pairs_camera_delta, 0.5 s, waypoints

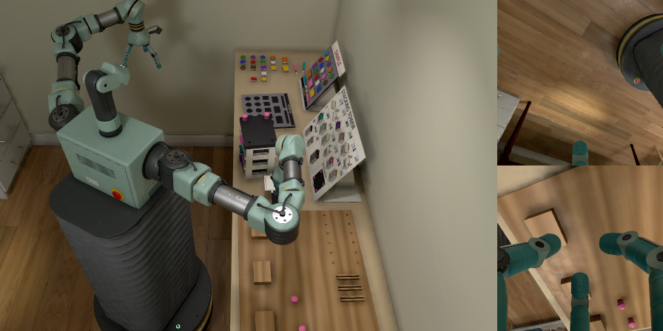R 125 100 1531, -2 67 74, 68 55 -48, 40, tips 0 -28 147, 25 14 147, -24 14 146. L -452 -453 1866, -2 68 74, 88 36 -31, 142, tips 0 82 147, 71 -41 147, -71 -41 147. Base. Camera 1391, 2 -67 -74

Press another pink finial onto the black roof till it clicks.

R: position x=+21 y=+192 z=-104 rotation rx=-0.6 ry=+3.7 rz=+4.4 grip=+1 thumb thumb_x=+0 thumb_y=+0 thumb_z=-1 index index_x=+0 index_y=+0 index_z=+0 middle middle_x=+0 middle_y=+0 middle_z=+0 | base forward=+0 left=+0 turn_left=+0.0
